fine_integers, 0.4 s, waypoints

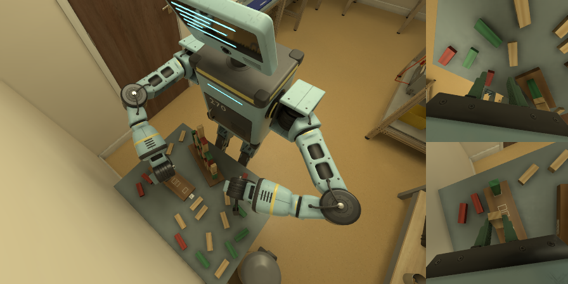R 457 -109 119, -4 -46 -89, -99 10 -1, 24. L 289 228 112, -23 -8 -97, 36 -93 0, 44. Base. Camera 534 324 1009, -36 -34 -87, -65 76 -3
45671,-10926,11867,18478,-20499,4575,2391,28852,22799,11171,30245,5674,-3804,4388,0,0,0

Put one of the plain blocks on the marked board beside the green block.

43686,-13189,9160,17481,-17183,7747,1541,28862,22803,11184,30239,5674,-3793,4388,-13,15,0
